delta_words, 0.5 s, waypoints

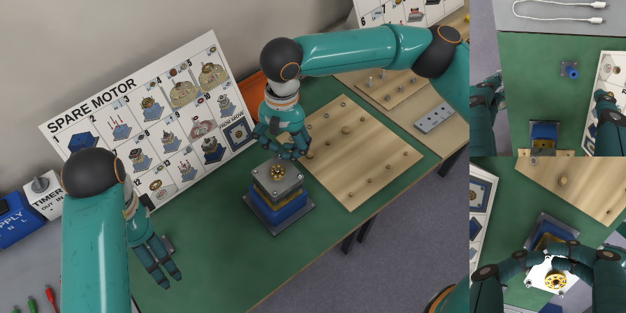R 27 652 446, -2 99 -10, 92 -2 -39, 4, tips 0 -12 129, 12 7 128, -12 11 131. L -217 607 237, 0 100 0, -57 0 82, 126, tips 0 76 146, 12 -74 147, -12 -74 147. Base. Camera 778, -9 82 56, 99 11 0

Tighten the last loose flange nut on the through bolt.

R left 3 away 1 ccw 25 tipleft 2 close 4t500502500i500501503m500496499 L down 1 close 1t500500500i500500500m500500500 B500501500
